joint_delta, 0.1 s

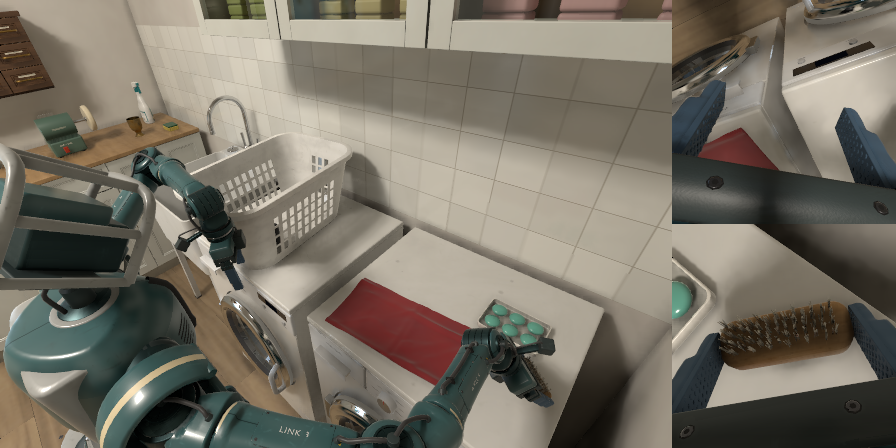R joints 93 63 -108 68 60 -49 -118, 611 -577 892, 53 -41 -74, -63 -78 -2, 94. L joints 118 28 -89 123 -66 86 -121, 311 47 1045, 8 -6 -100, 58 81 0, 86. Torso joints 341. Camera 70 -585 1614, 55 59 -58, 69 -72 -7

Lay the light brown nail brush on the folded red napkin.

R522489517522568393501495
